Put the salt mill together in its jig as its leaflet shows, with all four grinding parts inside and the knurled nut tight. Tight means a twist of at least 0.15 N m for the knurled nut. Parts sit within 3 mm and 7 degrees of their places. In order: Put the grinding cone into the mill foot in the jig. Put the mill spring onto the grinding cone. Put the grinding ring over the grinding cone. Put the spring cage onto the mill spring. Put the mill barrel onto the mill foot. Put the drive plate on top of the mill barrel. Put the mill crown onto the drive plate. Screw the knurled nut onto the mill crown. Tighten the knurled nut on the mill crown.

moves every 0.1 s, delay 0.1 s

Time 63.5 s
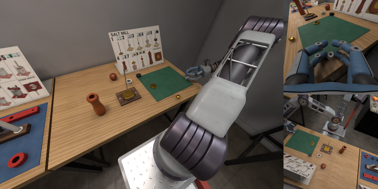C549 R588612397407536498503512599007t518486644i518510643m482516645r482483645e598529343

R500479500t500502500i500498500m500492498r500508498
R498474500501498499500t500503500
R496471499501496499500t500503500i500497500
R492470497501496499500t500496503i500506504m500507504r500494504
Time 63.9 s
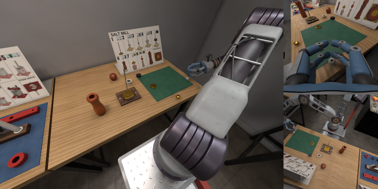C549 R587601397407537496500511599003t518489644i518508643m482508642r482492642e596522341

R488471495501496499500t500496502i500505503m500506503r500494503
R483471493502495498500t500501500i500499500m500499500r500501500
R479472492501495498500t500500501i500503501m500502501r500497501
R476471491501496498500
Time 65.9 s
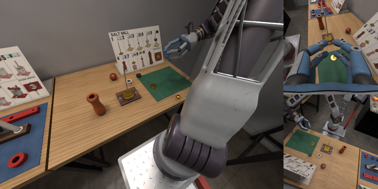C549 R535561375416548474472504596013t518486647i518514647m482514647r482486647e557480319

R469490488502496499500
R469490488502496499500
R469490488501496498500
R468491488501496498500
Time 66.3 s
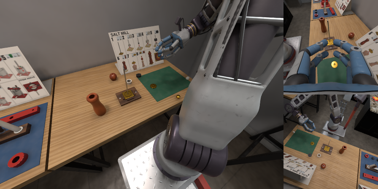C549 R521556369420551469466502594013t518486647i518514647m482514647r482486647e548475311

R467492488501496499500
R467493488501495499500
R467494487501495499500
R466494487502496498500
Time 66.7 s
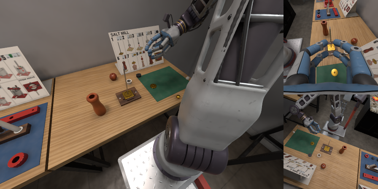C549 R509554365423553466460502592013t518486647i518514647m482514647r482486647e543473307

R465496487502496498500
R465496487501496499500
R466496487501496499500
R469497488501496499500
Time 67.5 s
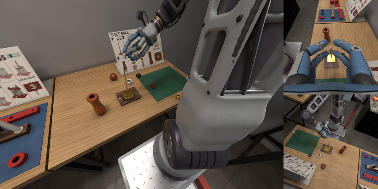C549 R485551355428557460452500587013t518486647i518514647m482514647r482486647e534469297

hold
hold
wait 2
Rt500497501i500503501m500503501r500497501
Rt500483504i500517504m500517504r500483504
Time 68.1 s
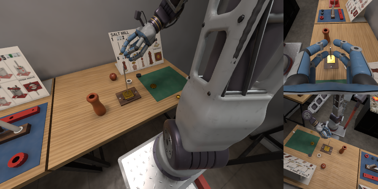C549 R485551355428557460452500587014t518485647i518515647m482515647r482485647e534469297

Rt500466505i500536505m500536505r500464505
Rt500453500i500540502m500540502r500460502
Rt500464497i500538497m500538497r500463497
Rt500478496i500526495m500526495r500474495
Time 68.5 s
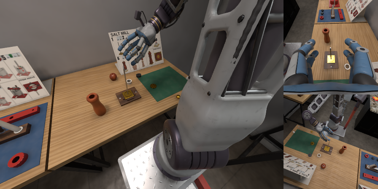C549 R485551355428557460452500587104t518437650i518558651m482558651r482443651e534469297

Rt500489497i500516496m500516496r500483496
hold
Rt500496499
Rt500500499i500500499m500500499r500501499
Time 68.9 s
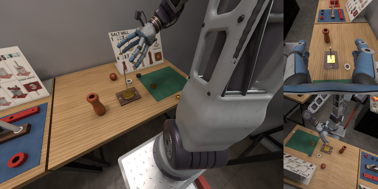C549 R485551355428557460452500587126t518426647i518573647m482573647r482426647e534469297

R504500502
R510500504499501500500
R517501506499502501500t500504500i500497500m500497500r500503500
R522502508499503501500t500505501i500494502m500494502r500506502
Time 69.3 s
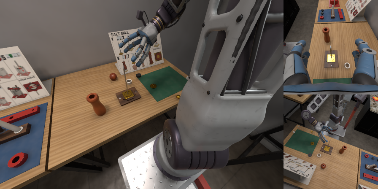C549 R488551356427556461453500588126t518428647i518571647m482571647r482429647e535469298

R529502511499504501500t500501500i500499500m500499500r500501500
R534503513499504501500t500502500i500498500m500498500r500502500
R537505513499505502500t500505500i500495499m500495499r500505499
R537507513498505502500t500509499i500492499m500492499r500509499
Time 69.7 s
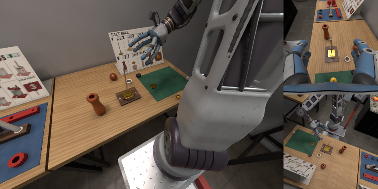C549 R501553361424554464458501591117t518433647i518566647m482566647r482434647e539471302

R536507513498505502500t500510499i500490499m500490499r500510499
R535508514498504501500t500508500i500496500m500496500r500504500
R535508513499505501500t500506500i500496500m500496500r500504500
R535510512499505502500t500506500i500494500m500494500r500506500
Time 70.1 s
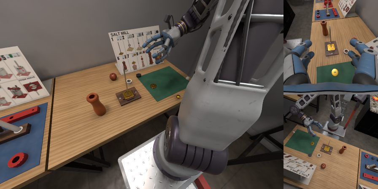C549 R515556367420552468464502593098t518444647i518558647m482558647r482442647e545473309

R535510512498505502500t500506500i500491500m500491500r500509500
R533511513498504502500t500507500i500489500m500489500r500505500
R533511513499505501500t500507500i500489500m500489500r500505500
R532512512499505501500t500506500i500495500m500495500r500506500
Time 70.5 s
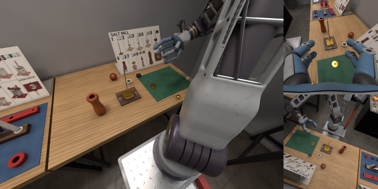C549 R527559371417549472470503595080t518452646i518548647m482548647r482450647e551476314

R532512512498505502500t500505500i500495500m500495500r500509500
R531513512498505502500t500506500i500494500m500494500r500511500
R532513512499505501500t500507500i500495500m500495500r500511500
R531513512499504501500t500504500i500495500m500495500r500505500
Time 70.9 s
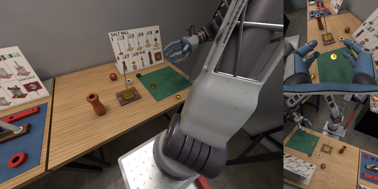C549 R542565377414546478477505597063t518461646i518540647m482540647r482462647e561482321

R530515512499504501500t500505500i500495500m500495500r500505500
R529516512499503501500t500505500i500495500m500495500r500504500
R529517511499503500500t500505500i500495500m500495500r500504500
R529518511499503500500t500502500i500496500m500496500r500504500
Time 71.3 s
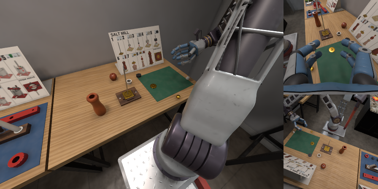C549 R552570382413545481481506598053t518466646i518535647m482535647r482466647e567487326

R528519510500504500500t500506499i500490498m500490498r500510498
R528521511500504500500t500502500i500498500m500498500r500502500
R527522511499503500500t500501500i500499500m500499500r500501500
R527524512499503500500t500504499i500494499m500494499r500505499
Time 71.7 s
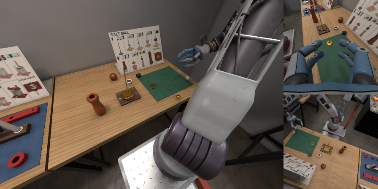C549 R564578386412544485486506599043t518470646i518529646m482529646r482472646e575495331

R527525511499503501500t500502500i500499500m500499500r500500501
R527526511500503501500t500503500i500496500m500496500r500504500
R526528510500504500500t500499501i500501501m500501501r500498501
R524528509500504500500t500501500i500498500m500498500r500503499
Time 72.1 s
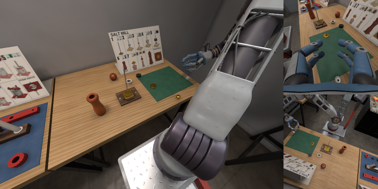C549 R575588391411543488490507599037t518473646i518526646m482526646r482474646e584505336

R524529509499504500500t500505499i500493498m500493498r500508498
R524529510499503500500t500502500i500499500m500499500r500500501
R521527509499503500500t500502500i500497500m500497500r500503500
R518523508t500499501i500503501m500503501r500496501
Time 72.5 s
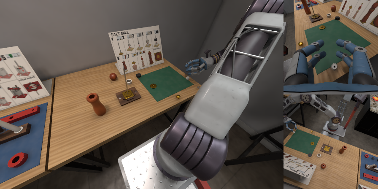C549 R585601396410543492495509599031t518475646i518523646m482523646r482477646e593519341

R513517506500502500500i500502501m500502501
R510513505
R505507502
R502503501
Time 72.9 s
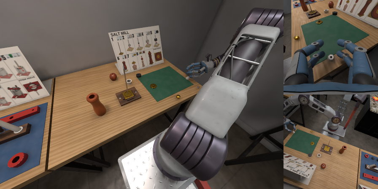C549 R589607398410543493497509600034t518475647i518525647m482525647r482475646e596525343

hold
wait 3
R500501500
R500502499500501500500
R500503499
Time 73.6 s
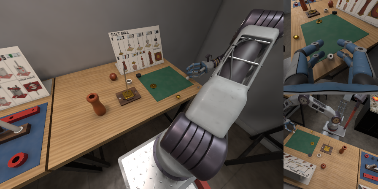C549 R589607398410543494497509600034t518475647i518525647m482525647r482475646e596525343

R500504499
R499505499500501500500
R499506499
R500506499501501500500
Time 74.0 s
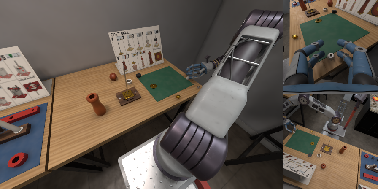C549 R589608397410543495499509600034t518475647i518525647m482525647r482475646e597525342

R500507500501501500500
R499506499
R499506499500501500500
R499506499
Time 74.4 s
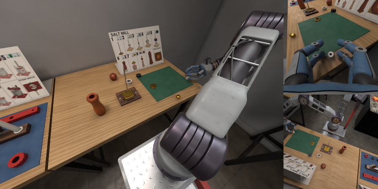C549 R589611397410543496500508600034t518475647i518525647m482525647r482475646e597526343

R500505499500501499500
R499505499
R500503499
R499503500
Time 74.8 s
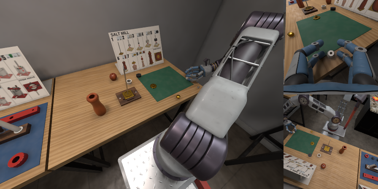C549 R589613397410543497501508600034t518475647i518525647m482525647r482475646e597526343

hold
R500500500
hold
Rm500501500
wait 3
Rt500501500i500499500
Rt500504500i500496500m500497500r500504500
Rt500508500i500492500m500493500r500507500
Rt500505500i500495500m500490500r500510500
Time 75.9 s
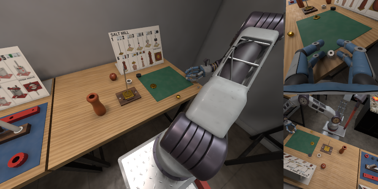C549 R589613397410543497501508600026t518479647i518521647m482522646r482478647e598527343

Rt500505500i500495500m500496500r500505500
Rt500501499i500498499r500502499
Rt500504498i500494498m500493497r500507497
Rt500504498i500493497m500491497r500509497
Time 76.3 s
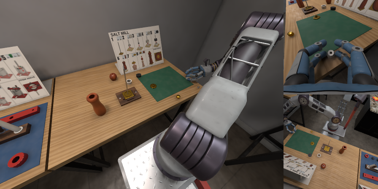C549 R589613397410543497501508600018t518483646i518517646m482520647r482480647e598527343

Rt500504499
Ri500497499
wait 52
R500498500
R500496500
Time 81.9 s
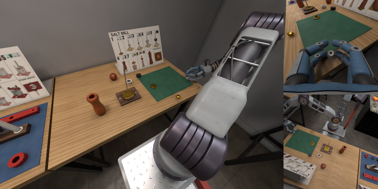C549 R589613397410543497501508600007t518488645i518510644m482520647r482481646e597526343

R500494500
R500493500
R500492500
R500492500
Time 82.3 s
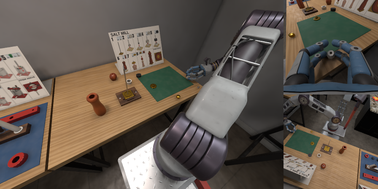C549 R589611397410544497501508600007t518488645i518510644m482520647r482481646e597525342

R500494500
R500495500
hold
hold
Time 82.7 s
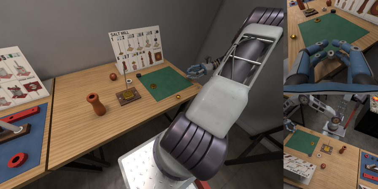C549 R589609397410543497501508600007t518488645i518510644m482520647r482481646e597524341

hold
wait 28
R498496499
R494491498500499500500
R490486497501498499500
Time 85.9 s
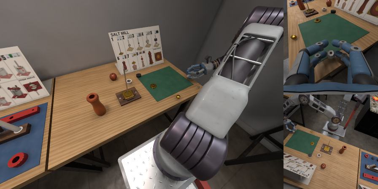C549 R588607396410543497501508600007t518488645i518510644m482520647r482481646e596522341

R488482496501497499500
R485476494501497499500
R481473493500496499500
R478471492500496499500
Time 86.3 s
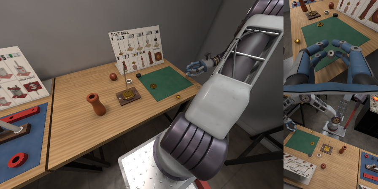C549 R584601395411545495498507600007t518488645i518510644m482520647r482481646e592516340

R477472492501496499500
R478472491501496500500
R477474491501496500500
R478475492501496499500
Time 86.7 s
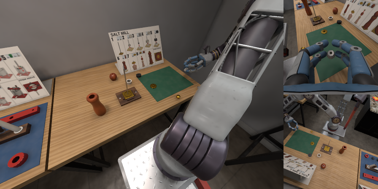C549 R574588391412546490492506599007t518488645i518510644m482520647r482481646e583503335

R477476492501496499500
R476477492500496499500
R475478491500496499500
R475479491501496499500
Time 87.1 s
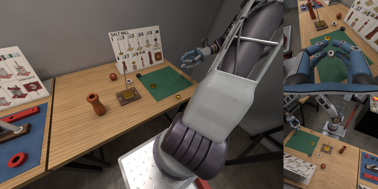C549 R564579387413547486487505599007t518488645i518510644m482520647r482481646e575494330

R475482490501496499500
R475483490501496499500
R474484490500496499500
R474486490500496499500
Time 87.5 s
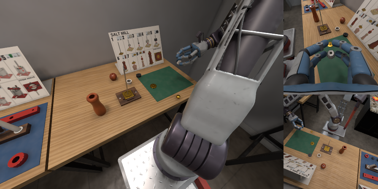C549 R555572383415549482482504598007t518488645i518510644m482520647r482481646e569489327

R473488490501496499500
R474489490501496500500
R473489490501496500500
R472490490501496499500
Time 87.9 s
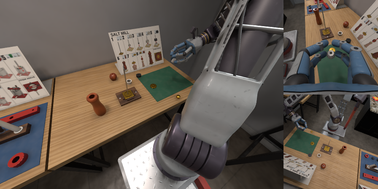C549 R544567378416550478476503597007t518488645i518510644m482520647r482481646e560482321

R471489489501496499500
R472490489501496499500
R472490489501496499500
R471491488501496499500
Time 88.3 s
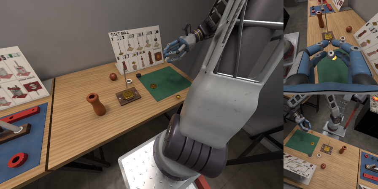C549 R534563374418552474471502596007t518488645i518510644m482520647r482481646e555479317

R470491488500496499500
R470492488500496499500
R469493488501496499500
R469493488501496499500
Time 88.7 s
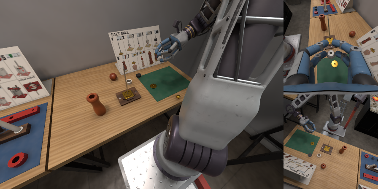C549 R522560369421553470466502594007t518488645i518510644m482520647r482481646e548475312

R468493488501496499500
R468493488501496499500
R468493488501496499500
R468495488500496500500
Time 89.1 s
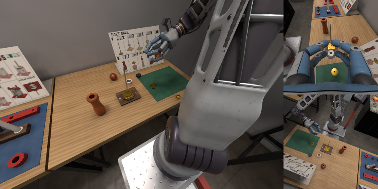C549 R507557363424555466460501592007t518488645i518510644m482520647r482481646e541472305

R467496487501496500500
R466497486501496499500
R466497487501497499500
R470498489500497499500
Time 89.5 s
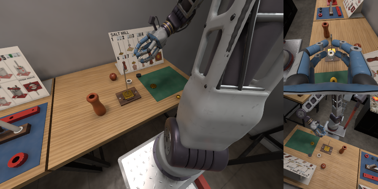C549 R494555358427557462455501589007t518488645i518510644m482520647r482481646e536470300

R475498490500497500500
R481498492501498500500
R487499495501499500500
R493500498
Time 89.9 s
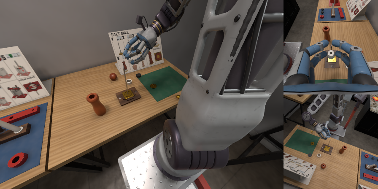C549 R484554354428557460452500588007t518488645i518510644m482520647r482481646e533469298

hold
R500500499
hold
hold
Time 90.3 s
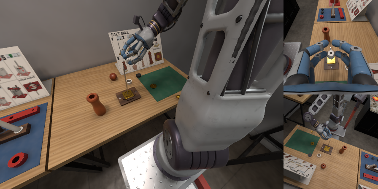C549 R483554353428557460451500587007t518488645i518510644m482520647r482481646e533469298

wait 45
R499500500
R498500499
R496501498
R495502497
